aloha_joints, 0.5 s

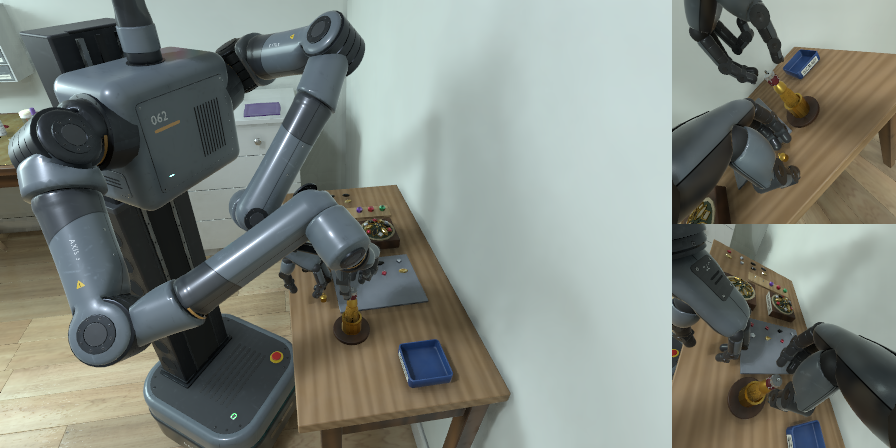R joints 33 30 -32 111 71 -86 -36, 494 -23 902, 0 0 -100, -6 100 0, 33, tips 17 22 124, 26 72 125, 6 72 125, -13 41 67. L joints 111 16 -115 112 -114 71 -34, 378 -16 829, 0 0 -100, -94 -35 0, 33, tips 17 -22 123, 26 -72 124, 6 -72 125, -13 -40 67. Torso joints 643. Base. Camera 709 -512 1441, -37 72 -59, 89 45 0
[1.932, 0.288, -2.007, 1.948, -1.985, 1.245, -0.601, 0.35, 0.017, -0.022, 0.123, 0.026, -0.072, 0.124, 0.006, -0.072, 0.125, -0.013, -0.040, 0.067, 0.571, 0.532, -0.550, 1.932, 1.246, -1.508, -0.625, 0.35, 0.017, 0.022, 0.124, 0.026, 0.072, 0.125, 0.006, 0.072, 0.125, -0.013, 0.041, 0.067, 0.643, 0.000, 0.000, 0.000]

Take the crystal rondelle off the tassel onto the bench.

[1.932, 0.288, -2.007, 1.947, -1.985, 1.245, -0.601, 0.35, 0.017, -0.021, 0.123, 0.026, -0.072, 0.124, 0.006, -0.072, 0.124, -0.013, -0.040, 0.066, 0.556, 0.530, -0.564, 1.918, 1.232, -1.487, -0.645, 0.31, 0.017, 0.025, 0.124, 0.026, 0.070, 0.125, 0.006, 0.069, 0.125, -0.013, 0.041, 0.066, 0.643, 0.000, 0.000, 0.000]
